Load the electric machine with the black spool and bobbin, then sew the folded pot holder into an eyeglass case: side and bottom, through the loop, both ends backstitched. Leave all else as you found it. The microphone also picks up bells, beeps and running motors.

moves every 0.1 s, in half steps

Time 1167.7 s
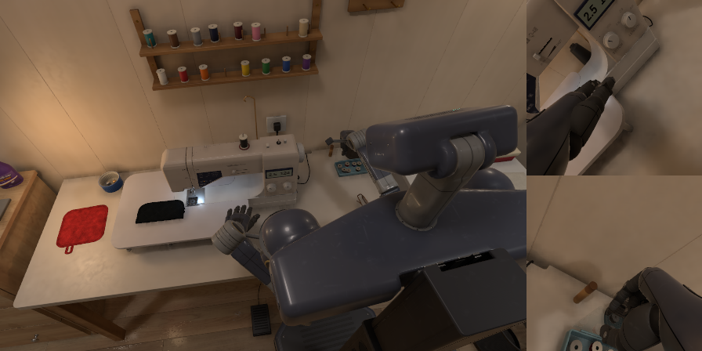C550 R577730477504599514503486599012t515528624i516566625m507543574r490540566l478539560e607713379 L475721369495600501491500400029t556396574i527357596m504347602r482355598l460377585e519721314

R508500493506500501500
R510498492508500502500
R510498492508500500500
R510498492508500500500
R512500492506500501500
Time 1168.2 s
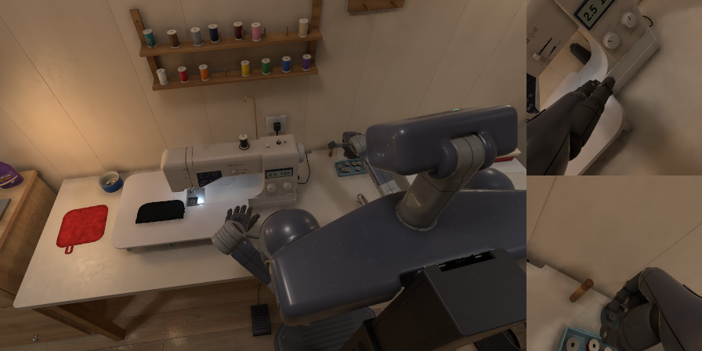C550 R580730476503598520503480598012t515528624i516566625m507543574r490540566l478539560e609715374 L475721369495600501491500400029t556396574i527357596m504347602r482355598l460377585e519721314

R512498492504500501500
R510500490504500501500
R510500490506500501500
R510500492506500501500
R510500492504500499500
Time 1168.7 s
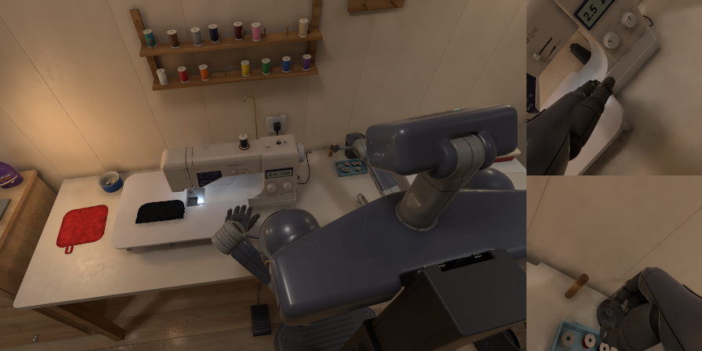C550 R583730474502597525503475597012t515528624i516566625m507543574r490540566l478539560e610717369 L475721369495600501491500400029t556396574i527357596m504347602r482355598l460377585e519721314

R510500492504500499500
R508502492504500501500
R508502492506500501500
R510502490506500501500
R510502490506500501500
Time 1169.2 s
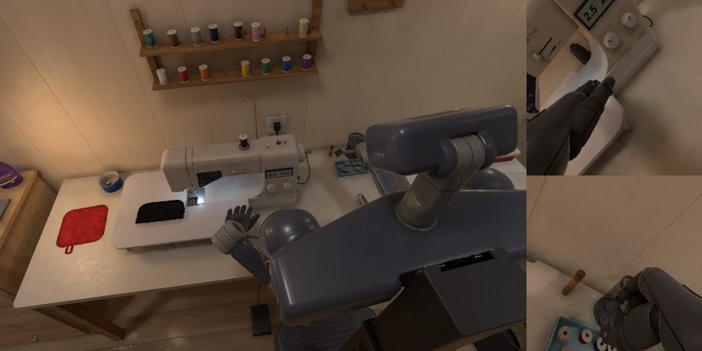C550 R585731472502596529503471596012t515528624i516566625m507543574r490540566l478539560e611719365 L475721369495600501491500400029t556396574i527357596m504347602r482355598l460377585e519721314

R508502490506500499500
R506504489506500499500
R505504489504500501500
R506504489506500501500
R508504490506500501500
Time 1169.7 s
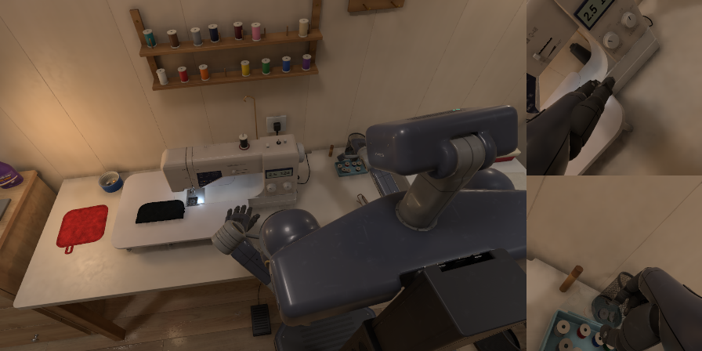C550 R587732470501594534503466594012t515528624i516566625m507543574r490540566l478539560e611720359 L475721369495600500491500400029t556396574i527357596m504347602r482355598l460377585e519721314

R508504490506500501500
R506504491
R503502495
R501498496502500500500
R500498498
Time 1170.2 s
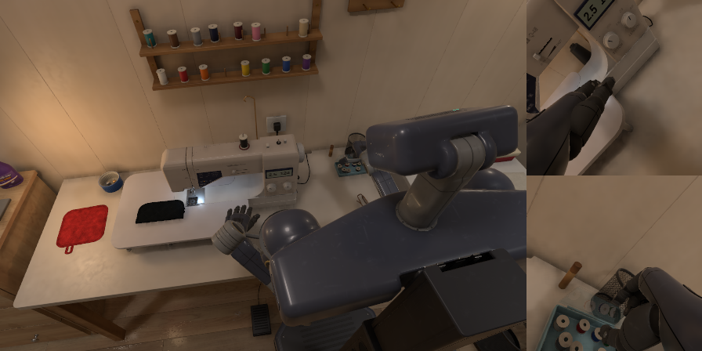C550 R588733469501593537503463593012t515528624i516566625m507543574r490540566l478539560e612721355 L475721369495600500491500400029t556396574i527357596m504347602r482355598l460377585e519721314

hold
R500500498
R501500494
R502502490
R503502488
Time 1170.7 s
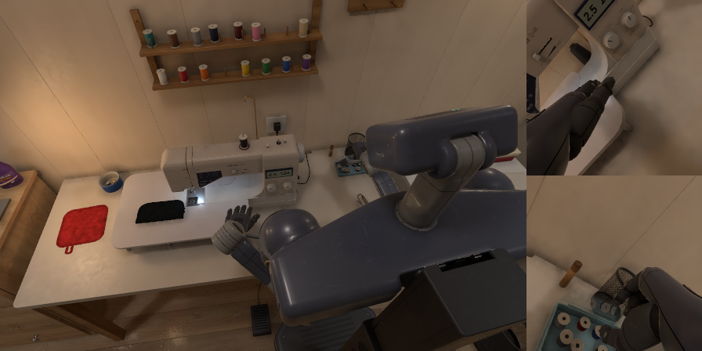C550 R588733467501593537503463593012t515528624i516566625m507543574r490540566l478539560e612721354 L475721369495600501491500400029t556396574i527357596m504347602r482355598l460377585e519721314

R503502486
R503502486
R503502488
R502502490
R503504488
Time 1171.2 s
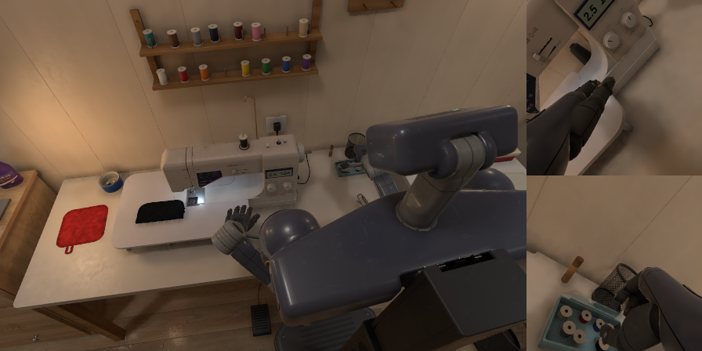C550 R589734465501593537503463593012t515528624i516566625m507543574r490540566l478539560e612722351 L475721369495600501491500400029t556396574i527357596m504347602r482355598l460377585e519721314

R501504488
R501506488
R500506490
R502506490
R502506490
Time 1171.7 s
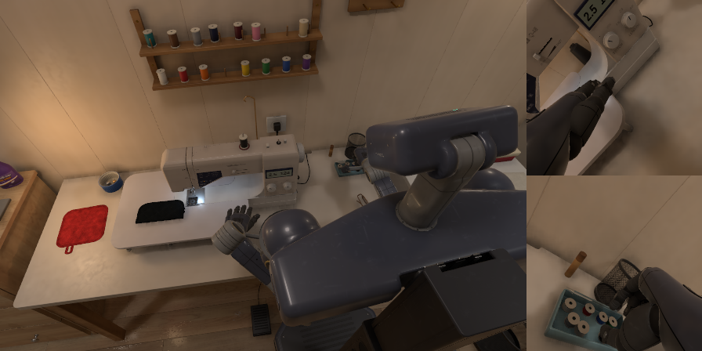C550 R589736462501593537503463593012t515528624i516566625m507543574r490540566l478539560e612722348 L475721369495600501491500400029t556396574i527357596m504347602r482355598l460377585e519721314

R502506490
R502506490
R502508490
R502508490
R500508492
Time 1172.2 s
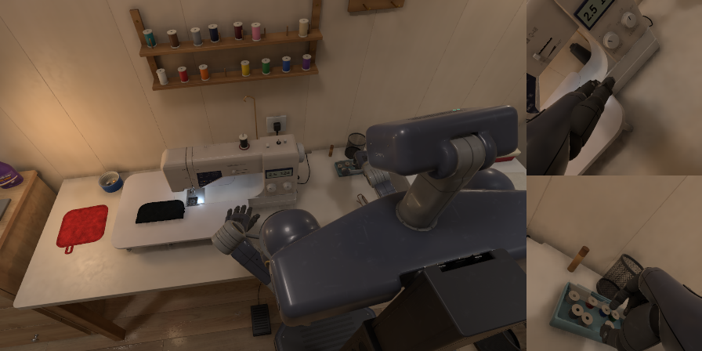C550 R590738460501593537503463593012t515528624i516566625m507543574r490540566l478539560e612722345 L475721369495600501491500400029t556396574i527357596m504347602r482355598l460377585e519721314

R500508492
R500510490
R502510490
R502508492
R501508494
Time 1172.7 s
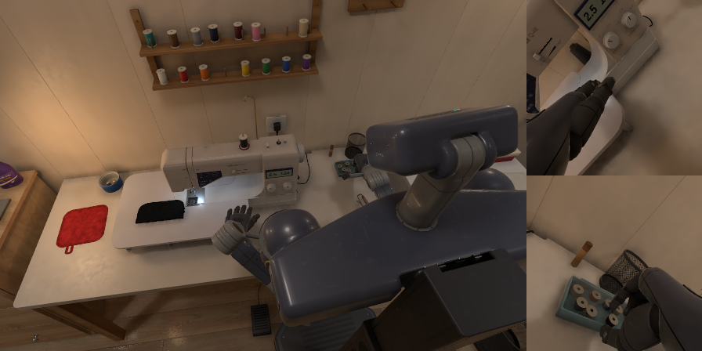C550 R590741458501593537503463593012t515528624i516566625m507543574r490540566l478539560e612722342 L475721369495600501491500400029t556396574i527357596m504347602r482355598l460377585e519721314

R501510494
R501510494
R501508494
R501508496
R501508496
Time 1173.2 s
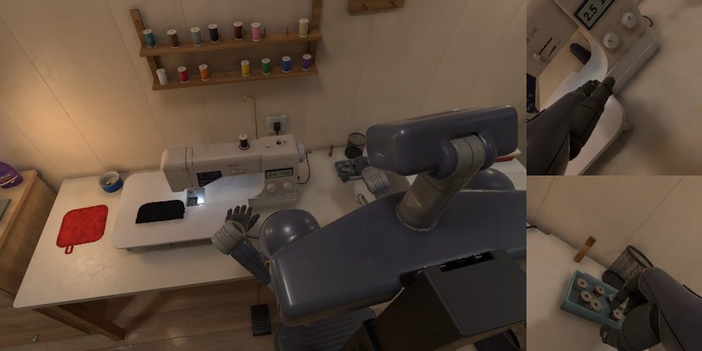C550 R590744457501593537503463593012t515528624i516566625m507543574r490540566l478539560e612722340 L475721369495600501491500400029t556396574i527357596m504347602r482355598l460377585e519721314

R500506498
hold
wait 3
R500500498
R500502498
hold
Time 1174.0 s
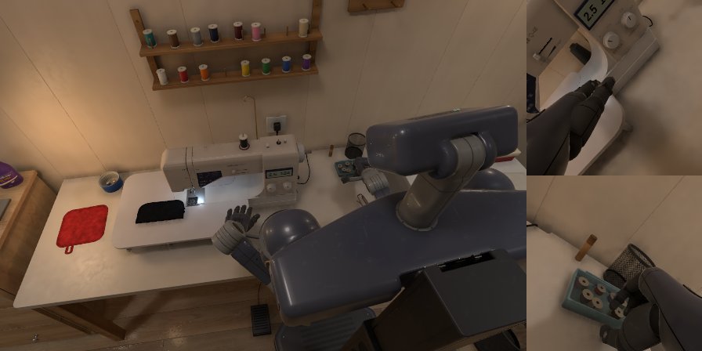C550 R590745457501593537503463593012t515528624i516566625m507543574r490540566l478539560e612722340 L475721369495600501491500400029t556396574i527357596m504347602r482355598l460377585e519721314

R500502498
R500504498
hold
R503504497i499500500
hold
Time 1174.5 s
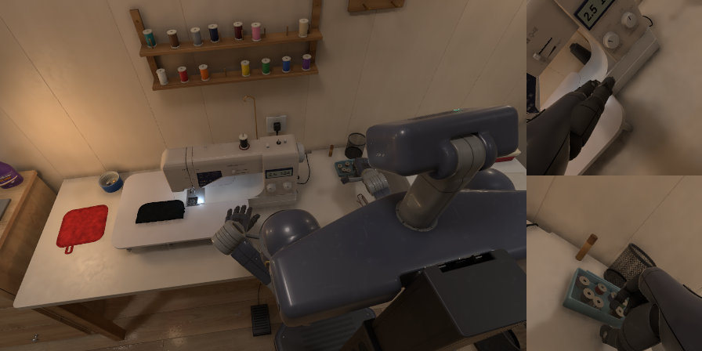C550 R590745457500593538503462593012t515528624i515567625m507543574r490540566l478539560e612722339 L475721369495600501491500400029t556396574i527357596m504347602r482355598l460377585e519721314

R502506498
R502508498
R500500498500500500500
hold
R502500500
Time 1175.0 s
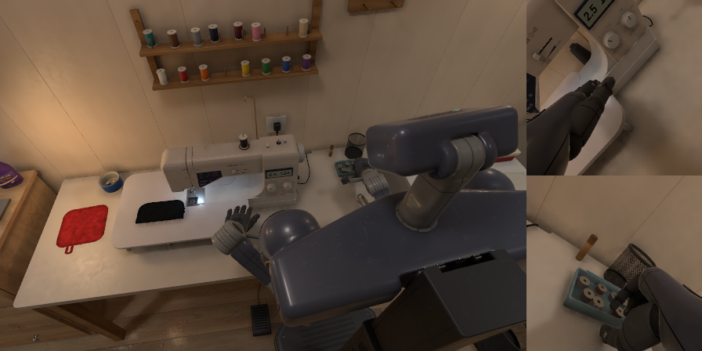C550 R590745457500592538503462592012t515528624i515567625m507543574r490540566l478539560e612722339 L475721369495600500491500400029t556396574i527357596m504347602r482355598l460377585e519721314

Ri500499500
hold
hold
R501482494498502500500
R500464492
R496460491500500502500
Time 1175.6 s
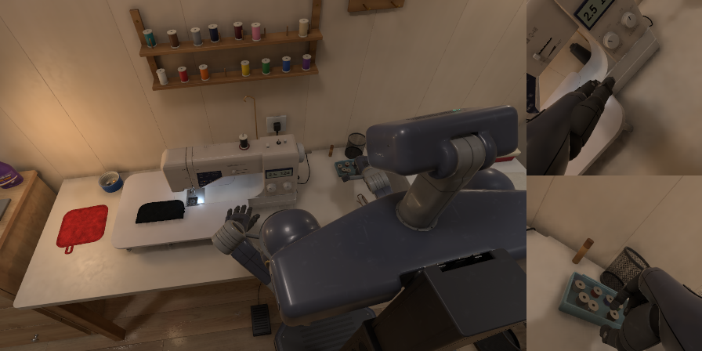C550 R590741456501593537504463593012t515528624i515566625m507543574r490540566l478539560e612722340 L475721369495600500491500400029t556396574i527357596m504347602r482355598l460377585e519721314

R496466489499500506500
R495472487497500514500
R493478486496500520500
R487480483495500523500
R478480481496500528500
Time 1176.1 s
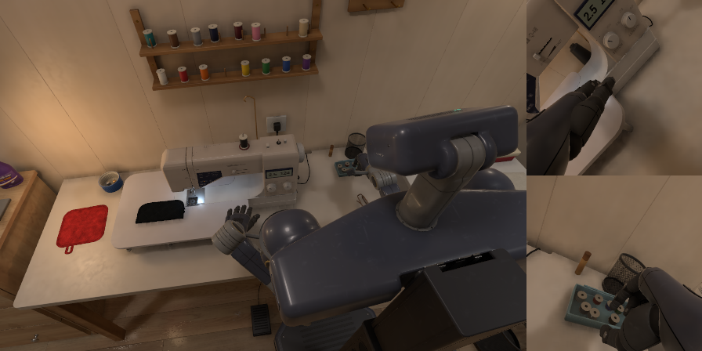C550 R586734452485593534510467594012t515528624i515566625m507543574r490540566l478539560e612722339 L475721369495600500491500400029t556396574i527357596m504347602r482355598l460377585e519721314

R468480479496500530500
R462482477494500529500
R454486476494500529500
R448490474496502528500
R444494473496502526500
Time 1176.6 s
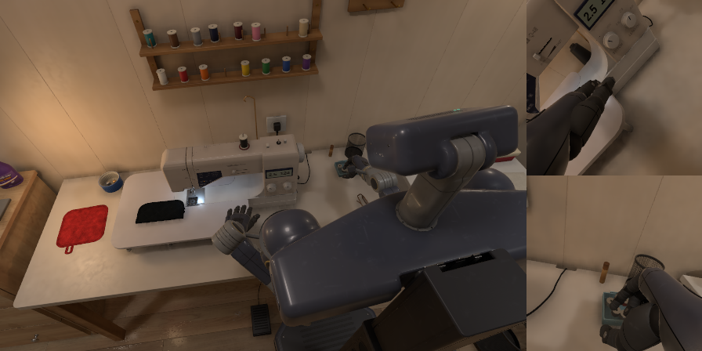C550 R573730445461587529518476595012t515528624i515566625m507543574r490540566l478539560e613722336 L475721369495600500491500400029t556396574i527357596m504347602r482355598l460377585e519721314

R444496473495500523500
R448496476495500521500
R451496479496500520500
R453498481498500518500
R457500482499500516500
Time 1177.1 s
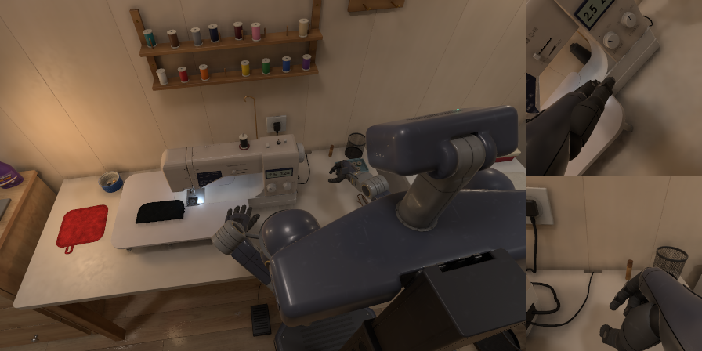C550 R558730439445579526522484596012t515528624i515566625m507543574r490540566l478539560e614721334 L475721369495600501491500400029t556396574i527357596m504347602r482355598l460377585e519721314

R474500488
hold
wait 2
Rt504501501i500503500m500500501
Rt527512498i499518501m499501515r500499505l501500501
Rt546532485i502551492m496531546r499509534l500500514
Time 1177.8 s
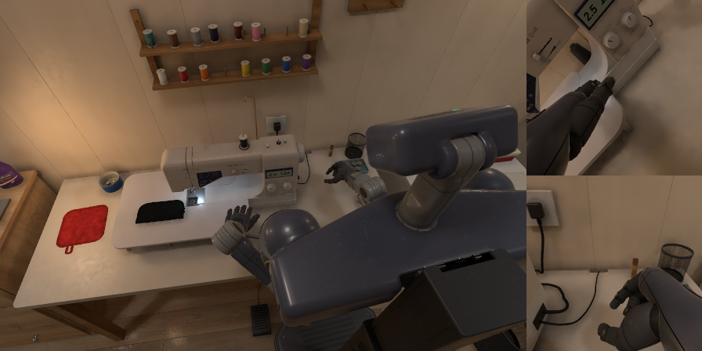C550 R556729438443578526523485596012t524530625i515572626m506543579r490540567l479539560e614721334 L475721369495600501491500400029t556396574i527357596m504347602r482355598l460377585e519721314

Rt545549469i506563479m495583542r494551553l492522540
Rt520557458i510550475m496600511r493595530l482564536
Rt495547463i509527480m502571484r494587499l481581506
Rt485527479i506511489l488554488
Rt489509495i502501500m502505495l498518489
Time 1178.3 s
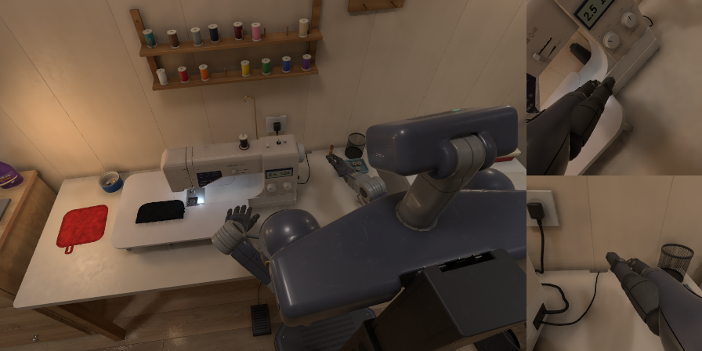C550 R556729438443578526523485596028t561601575i525641599m504647609r483636606l460616592e614721334 L475721369495600501491500400029t556396574i527357596m504347602r482355598l460377585e519721314

Rt497494506i495478518m500478513r501494504
Rt495479512i491445529m500431514r502455516l502483510
Rt486465512i492421521m501405480r506414496l511441508
Rt473457502i498431505m502427454r506418458l517426479
Rt471462495i501461497m501469457r504454447l513448460
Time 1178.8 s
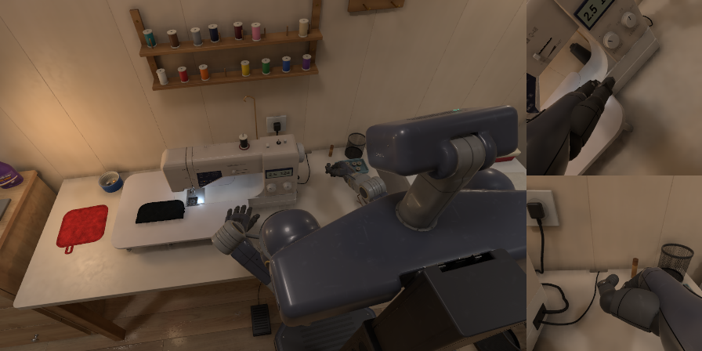C550 R556730438443578526523485596000t542569588i516563628m505549595r488551600l469556597e614721334 L475721369495600501491500400029t556396574i527357596m504347602r482355598l460377585e519721314

Rt481478494i501489498l508483466
Rt490490495i500498500m501500493l503498485
Rt497497498m501500497l501500495
R495502495499500504500t498498499l501500497
R486508489498500510500t499498499i500497499
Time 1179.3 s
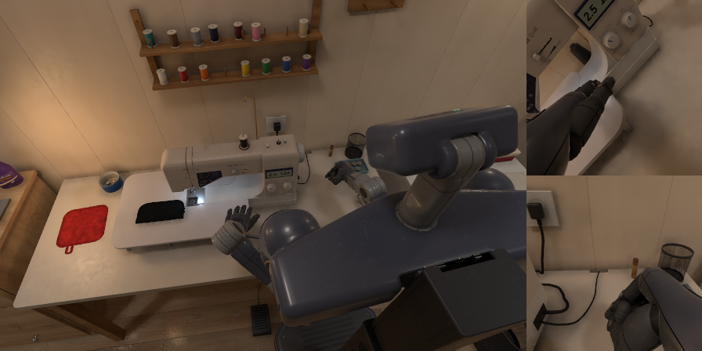C550 R556729438443578526523485596000t522546581i517550625m506544574r490540566l478539561e614721334 L475721369495600501491500400029t556396574i527357596m504347602r482355598l460377585e519721314

R477514483497500512500l500500499
R470516479499500516500
R464518478498500518500
R460518479496500520500
R458520478495500521500
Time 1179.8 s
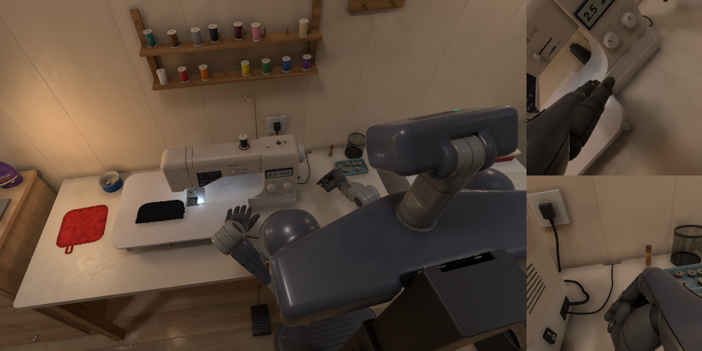C550 R546734433431569523525492597000t521544580i517547624m506543574r490540566l478539560e615720330 L475721369495600501491500400029t556396574i527357596m504347602r482355598l460377585e519721314

R457520480497500524500
R458518485497502522500
R460516487499502516500
R465514490499500512500
R471510494498500508500
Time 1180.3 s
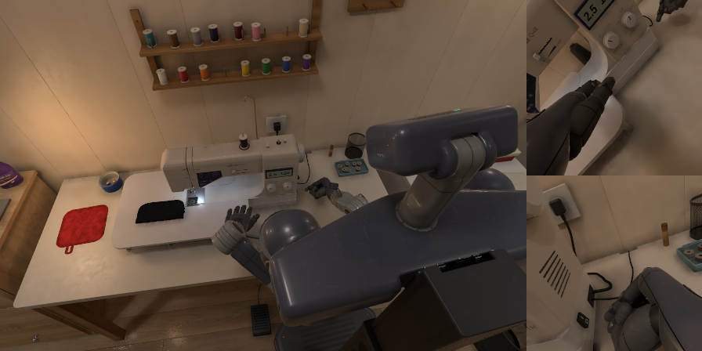C550 R534739429420556522526499597000t521544580i517547624m506543574r490540566l478539560e616720330 L475721369495600501491500400029t556396574i527357596m504347602r482355598l460377585e519721314

R479506495499500506500
hold
hold
R500498498
hold
hold
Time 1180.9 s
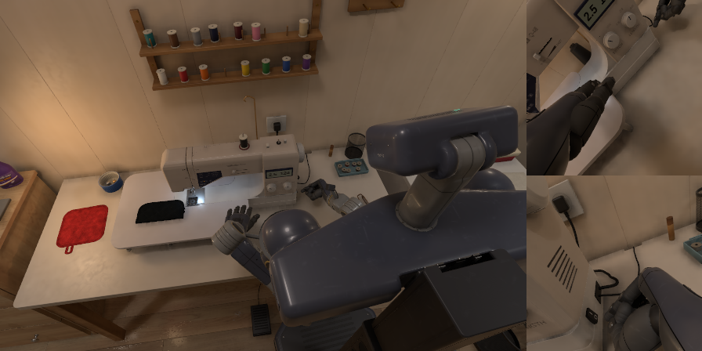C550 R531740428419554522526500596000t521544580i517547624m506543574r490540566l478539560e616721331 L475721369495600501491500400029t556396574i527357596m504347602r482355598l460377585e519721314

R498498500
R496500501
R492500500
R490500500
R490498500
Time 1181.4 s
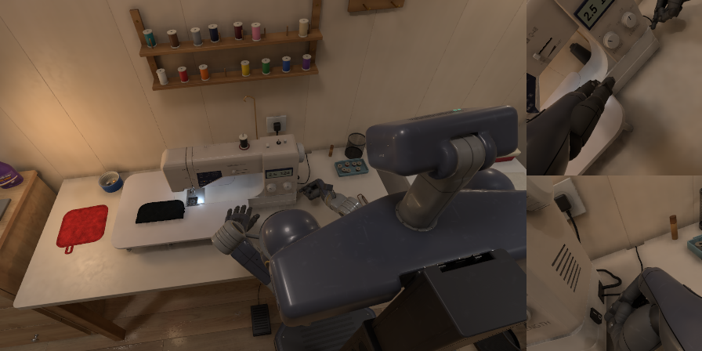C550 R530740429419554522526500597000t521544580i517547624m506543574r490540566l478539560e615721333 L475721369495600500491500400029t556396574i527357596m504347602r482355598l460377585e519721314

R492498498
R495500497
R495500497
R494500499
R495498497
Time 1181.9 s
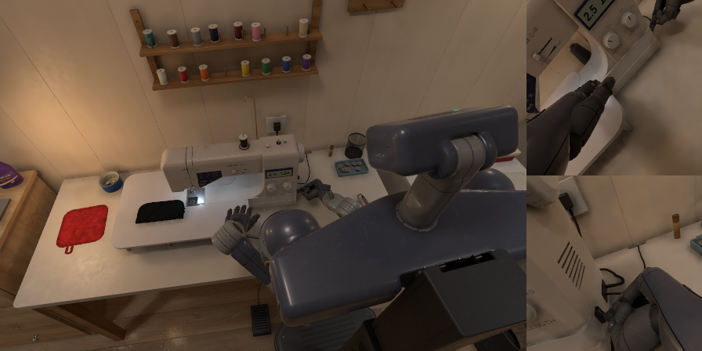C550 R528740429419554522526500596000t521544580i517547624m506543574r490540566l478539560e615721335 L475721369495600501491500400029t556396574i527357596m504347602r482355598l460377585e519721314

R493498496
R492498498i500501500
R494498499i500502501
R491498496
hold
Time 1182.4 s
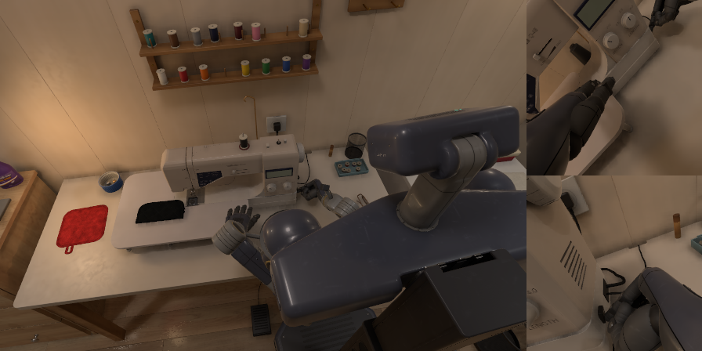C550 R527740429419555522527500596000t521544580i517547624m506543574r490540566l478539560e615721336 L475721369495600501491500400029t556396574i527357596m504347602r482355598l460377585e519721314

R500498498i499503501
hold
hold
hold
hold
hold
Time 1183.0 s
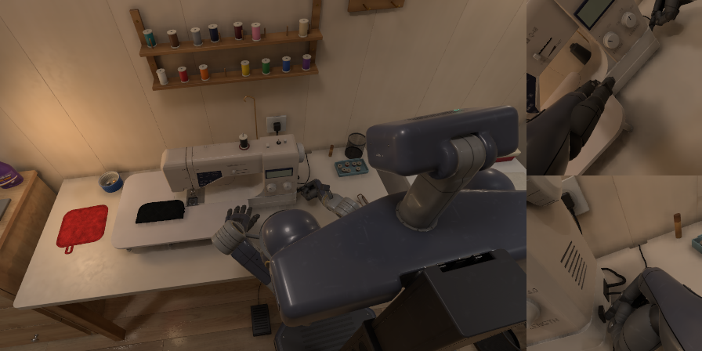C550 R527740429419554522526500597000t521544580i517549625m506543574r490540566l478539560e615721335 L475721369495600501491500400029t556396574i527357596m504347602r482355598l460377585e519721314

R515494499
R529490498i499500500
R537486498i500499500
R540484496
R544482497501500494500i500499500
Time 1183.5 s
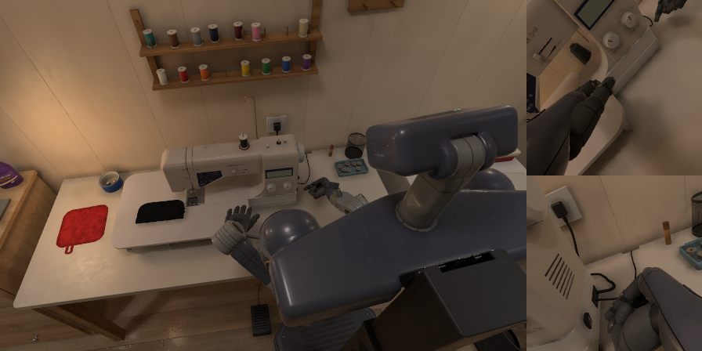C550 R535737428419555522526500597000t521544580i517548625m506543574r490540566l478539560e616720329 L475721369495600501491500400029t556396574i527357596m504347602r482355598l460377585e519721314

R546478498503500488500
R548474494503500484500
R553472491504498482500
R556470488502498482500
R556468486502500482500
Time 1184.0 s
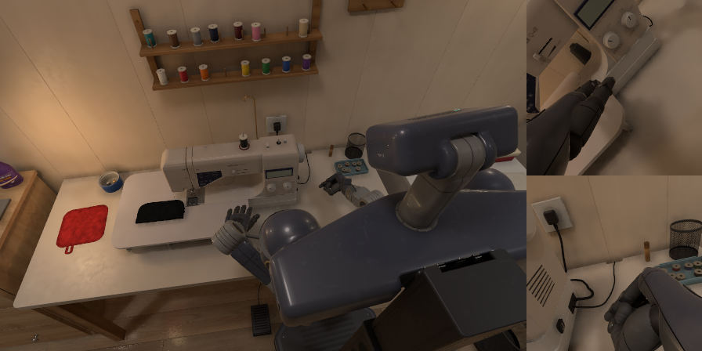C550 R550730427429566523525493597000t521544580i517547624m506543574r490540566l478539560e616719323 L475721369495600500491500400029t556396574i527357596m504347602r482355598l460377585e519721314

R555466483504500480500
R551466482504500482500
R547468482503500484500
R543470481503500484500
R539472482503500484500
